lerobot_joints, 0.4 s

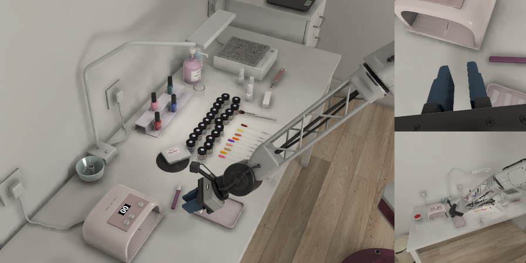R joints -82 -4 66 73 -130 10 -44, 171 905 101, 24 75 -62, 95 -31 0, 22. Camera -604 1154 1107, 71 -24 -66, -31 -95 2
{"j1.pos": -82.2, "j2.pos": -4.1, "j3.pos": 66.1, "j4.pos": 73.2, "j5.pos": -129.5, "j6.pos": 10.5, "j7.pos": -43.5, "grip.pos": 23}

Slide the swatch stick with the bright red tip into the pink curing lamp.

{"done": true}
